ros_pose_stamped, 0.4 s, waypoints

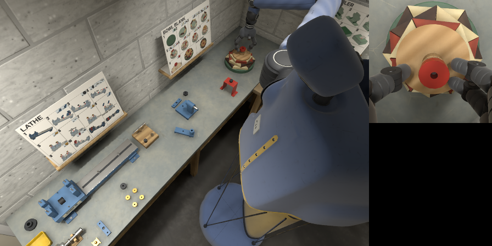R 47 -1007 994, 0 0 -100, 100 -3 0, 56, tips 0 -40 177, 15 39 178, -15 38 178. Base. Camera 370 380 2106, 4 -53 -84, -100 -8 0
pose: {position: {x: 0.0466, y: -1.0070, z: 0.9944}, orientation: {x: -0.719, y: -0.695, z: -0.001, w: 0.003}}
gripper: {position: 0.0564}
thumb: {thumb_x: 0.0000, thumb_y: -0.0403, thumb_z: 0.1770}
index: {index_x: 0.0152, index_y: 0.0387, index_z: 0.1782}
middle: {middle_x: -0.0152, middle_y: 0.0385, middle_z: 0.1780}
base: {forward: 0.0000, left: 0.0000, turn_left: 0.000}

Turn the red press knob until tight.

pose: {position: {x: 0.0487, y: -1.0101, z: 0.9953}, orientation: {x: -0.377, y: -0.926, z: 0.002, w: 0.000}}
gripper: {position: 0.0568}
thumb: {thumb_x: 0.0000, thumb_y: -0.0404, thumb_z: 0.1770}
index: {index_x: 0.0152, index_y: 0.0388, index_z: 0.1782}
middle: {middle_x: -0.0152, middle_y: 0.0391, middle_z: 0.1779}
